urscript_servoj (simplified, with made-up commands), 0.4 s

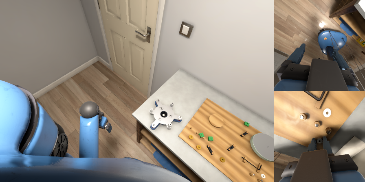R joints 69 8 90 0 -98 -84, 226 -599 21, 0 0 -100, 25 -97 0, 25. L joints 21 -23 137 0 -114 -21, 263 287 110, 0 0 -100, 0 -100 0, 94. Torso joints 783. Base. Camera 97 22 836, 53 17 -83, 31 -95 0
right: servoj([1.2057, 0.1462, 1.5754, -0.0034, -1.7177, -1.4618])
right: rq_move(187)
left: servoj([0.3687, -0.4050, 2.3922, -0.0017, -1.9860, -0.3697])
left: rq_move(0)
set_torso([0.783])
set_base([0.000, 0.000, 0.0000])

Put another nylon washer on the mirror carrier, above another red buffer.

right: servoj([1.2014, 0.1451, 1.5903, -0.0040, -1.7297, -1.4573])
right: rq_move(255)
